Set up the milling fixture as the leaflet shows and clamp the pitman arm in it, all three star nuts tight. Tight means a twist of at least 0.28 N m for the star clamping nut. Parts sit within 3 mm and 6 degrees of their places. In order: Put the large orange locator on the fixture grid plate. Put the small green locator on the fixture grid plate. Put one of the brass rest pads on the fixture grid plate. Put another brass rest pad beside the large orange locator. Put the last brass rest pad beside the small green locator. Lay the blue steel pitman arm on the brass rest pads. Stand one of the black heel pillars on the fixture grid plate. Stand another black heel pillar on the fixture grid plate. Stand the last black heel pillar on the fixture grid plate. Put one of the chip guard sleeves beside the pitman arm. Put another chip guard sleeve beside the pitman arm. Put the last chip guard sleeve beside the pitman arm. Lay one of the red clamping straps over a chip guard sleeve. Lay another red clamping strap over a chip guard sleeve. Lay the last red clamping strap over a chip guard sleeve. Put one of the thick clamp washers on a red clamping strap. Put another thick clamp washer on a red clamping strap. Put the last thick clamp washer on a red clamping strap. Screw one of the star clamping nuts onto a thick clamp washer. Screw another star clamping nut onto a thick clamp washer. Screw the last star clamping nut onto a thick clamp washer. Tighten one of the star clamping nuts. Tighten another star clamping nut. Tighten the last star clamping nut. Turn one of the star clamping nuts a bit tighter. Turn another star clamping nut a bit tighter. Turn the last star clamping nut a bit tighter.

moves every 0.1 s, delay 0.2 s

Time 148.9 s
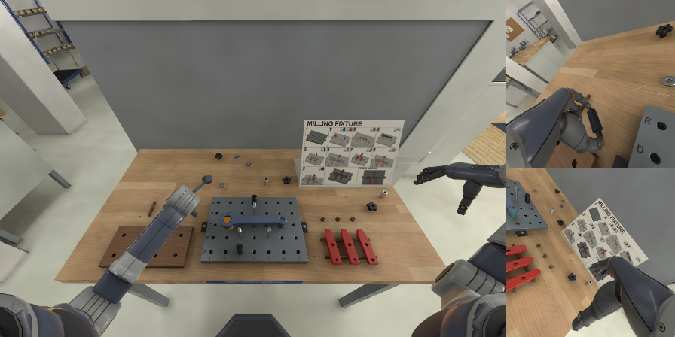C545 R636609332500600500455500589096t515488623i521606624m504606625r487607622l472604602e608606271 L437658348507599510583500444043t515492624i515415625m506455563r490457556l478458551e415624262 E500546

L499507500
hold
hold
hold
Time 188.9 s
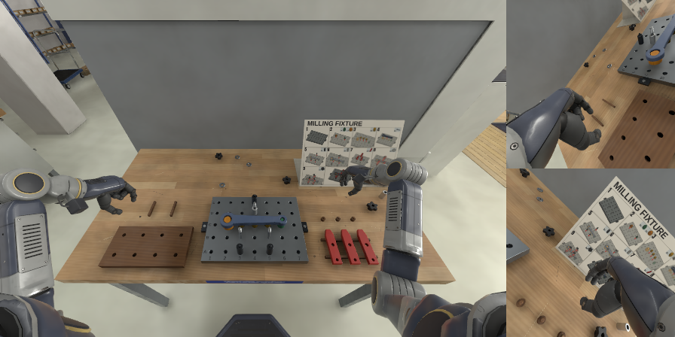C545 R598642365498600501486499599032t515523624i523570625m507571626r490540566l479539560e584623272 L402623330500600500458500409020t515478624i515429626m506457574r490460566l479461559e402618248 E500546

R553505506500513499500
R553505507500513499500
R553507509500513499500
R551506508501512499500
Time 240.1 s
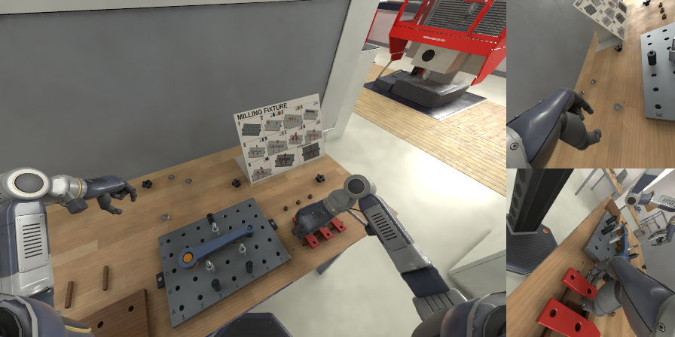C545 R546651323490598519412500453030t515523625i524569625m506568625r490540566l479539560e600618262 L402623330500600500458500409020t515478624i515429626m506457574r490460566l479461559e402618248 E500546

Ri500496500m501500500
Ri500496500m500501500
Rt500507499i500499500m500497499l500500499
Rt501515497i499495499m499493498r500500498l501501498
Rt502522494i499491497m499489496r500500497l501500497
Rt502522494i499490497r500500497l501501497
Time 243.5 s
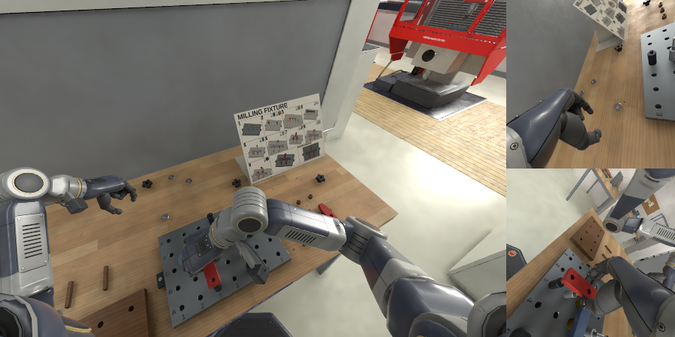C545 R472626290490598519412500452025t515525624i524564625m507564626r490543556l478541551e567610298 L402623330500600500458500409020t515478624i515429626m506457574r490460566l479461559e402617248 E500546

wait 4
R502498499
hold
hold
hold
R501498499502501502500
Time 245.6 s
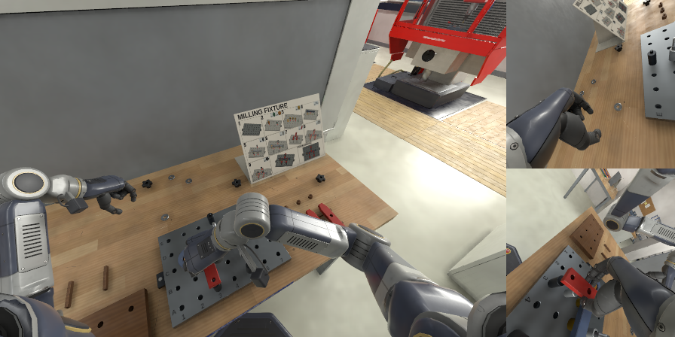C545 R471630290487597521412498453025t515524625i524564625m507564626r490543556l478541551e569613295 L402623330500600500458500409020t515478624i515429626m506457574r490460566l479461559e402617248 E500546

hold
hold
R501499499
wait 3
R502504499
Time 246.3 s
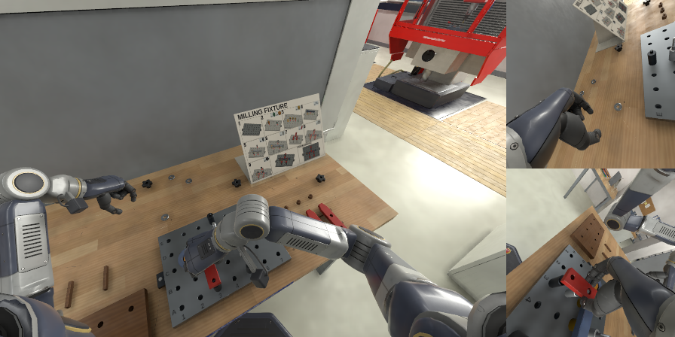C545 R471631291487597521412498453025t515524625i524564625m507564626r490543556l478541551e569614294 L402623330500600500458500409020t515478624i515429626m506457574r490460566l479461559e402617248 E500546

R502509499
R501510499
R501507500
R501503499
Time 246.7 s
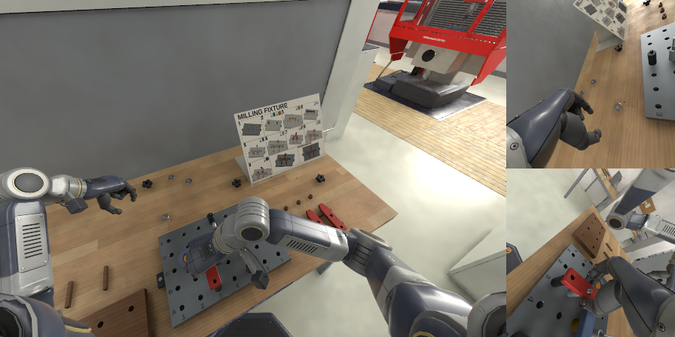C545 R471634291487597521412498453025t515524625i524564625m507564626r490543556l478541551e570615292 L402623330500600500458500409020t515478624i515429626m506457574r490460566l479461559e402617248 E500546

hold
R501499499
hold
hold
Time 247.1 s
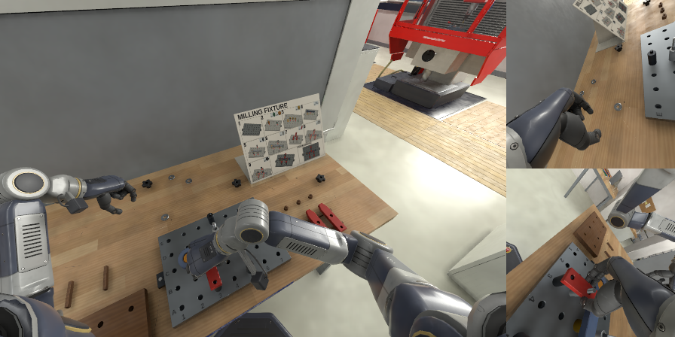C545 R471636291487597521412498453025t515524625i524564625m507564626r490543556l478541551e570616291 L402623330500600500458500409020t515478624i515429626m506457574r490460566l479461559e402617248 E500546

R501499499t500511498i499495499m499494498
Rt501500500i500500501m500499500
Rt500499500i500502500m500502500
R502498499t500498500i500503500m500503500
R502498499t500497499i500504499m500504499
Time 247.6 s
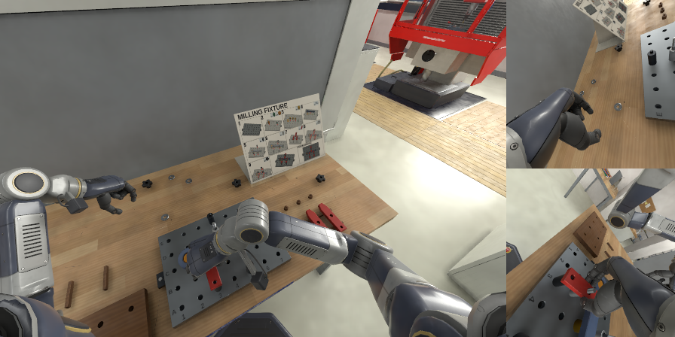C545 R471636291487597521412498453027t516523625i524565626m507565626r490543556l478541551e570616292 L402623330500600500458500409020t515478624i515429626m506457574r490460566l479461559e402617248 E500546

R501496499t500493500i500508500m500509500r500499502l500499501
R502487499t500496500m500508500r500500504l501498505
R505477499t500499500m500505500r500499505l500499504
R516476502r500497505l500499503
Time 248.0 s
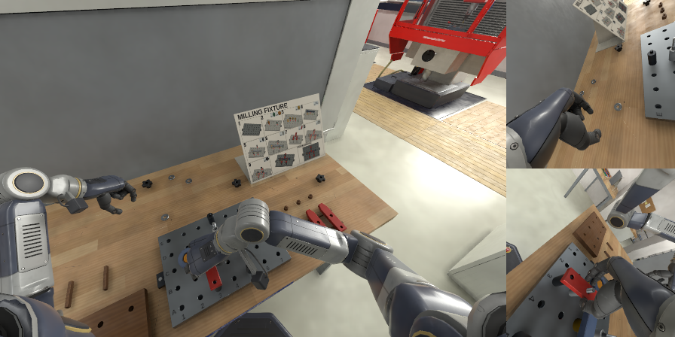C545 R471634291487597521412498453039t515518624i524572625m507572626r490543557l478541551e570615293 L402623330500600500458500409020t515478624i515429626m506457574r490460566l479461559e402617248 E500546

R529481503r500497504l500499504
R542492505499500500500r500498503l501499504
R549502506499500499500r500500502l501500504e537506474
R550505507r500500502
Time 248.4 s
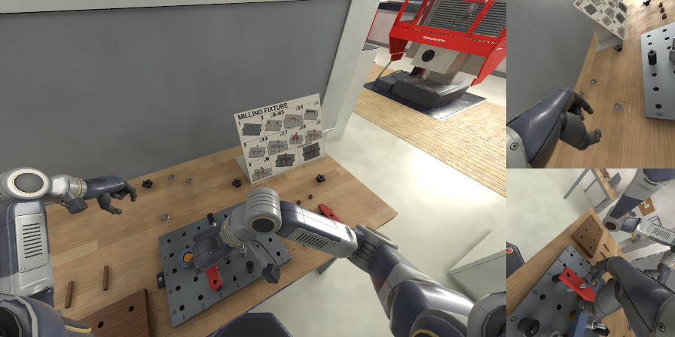C545 R481625292487597521412498453041t516518624i524574626m507575626r490540563l478539557e577614291 L402623330501600500458500409020t515478624i515429626m506457574r490460566l479461559e402617248 E500546

R549505507
R549507508r500500501
R550509510499499499500
R549510513
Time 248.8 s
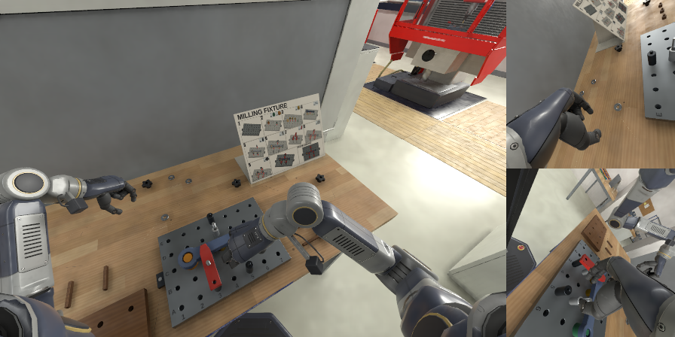C545 R501627296487597521412498453041t516518624i524574626m507575626r490540565l479539560e592618275 L402623330501600500458500409020t515478624i515429626m506457574r490460566l479461559e402617248 E500546

R548510517e520496475
R545510520499500498500e517493483
R544509523e514492489
R542509526e512491495
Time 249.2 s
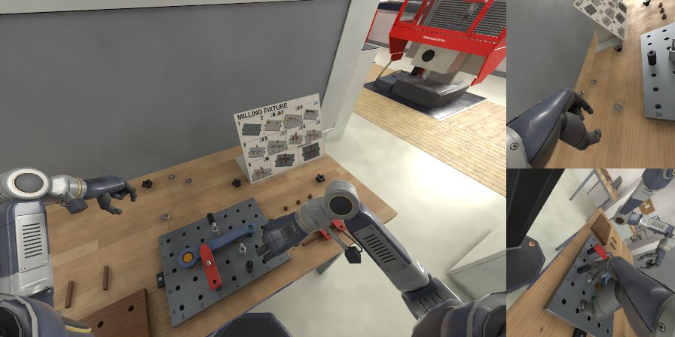C545 R522631303488597520412498453041t516518624i524574626m507575626r490540566l479539560e600617263 L402623330500600500458500409020t515478624i515429626m506457574r490460566l479461559e402617248 E500546

R541509528
R541509529500500499500
R541508530
R538506530
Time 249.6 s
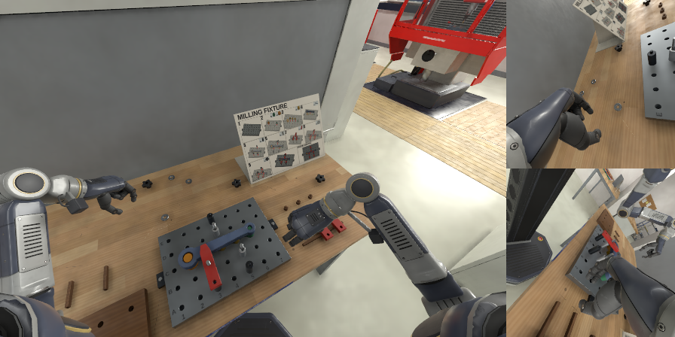C545 R540636315488598519412499453041t516518624i524574626m507575626r490540566l479539560e605613262 L402623330500600500458500409020t515478624i515429626m506457574r490460566l479461559e402618248 E500546

R533504528500500499500
R525509520
R516514512e503495505
R508511505
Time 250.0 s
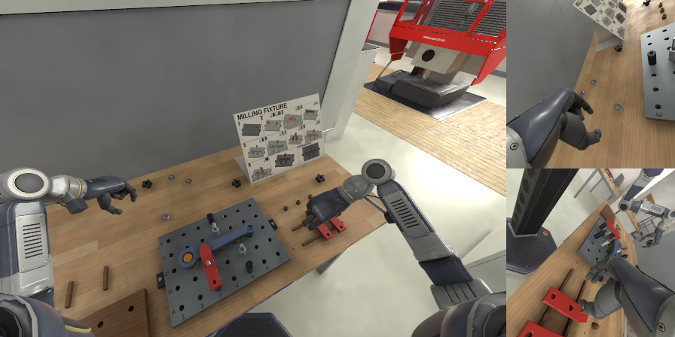C545 R556638328489598518412499452041t516518624i524574626m507575626r490540566l479539560e607609267 L402623330500600500458500409020t515478624i515429626m506457574r490460566l479461559e402618248 E500546

hold
hold
hold
hold
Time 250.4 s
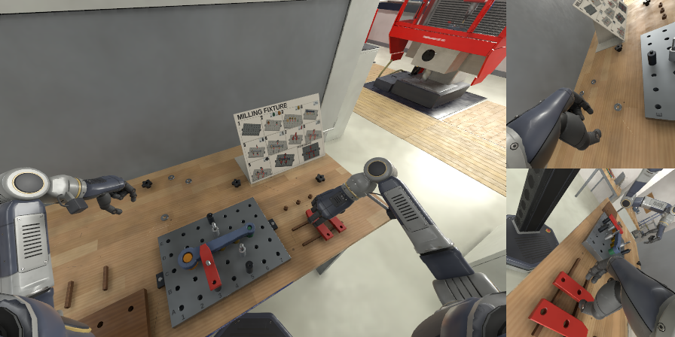C545 R559642331489598518412499452041t516518624i524574626m507575626r490540566l479539560e608608267 L402623330500600500458500409020t515478624i515429626m506457574r490460566l479461559e402617248 E500546

hold
hold
R499499499
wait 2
R500500499
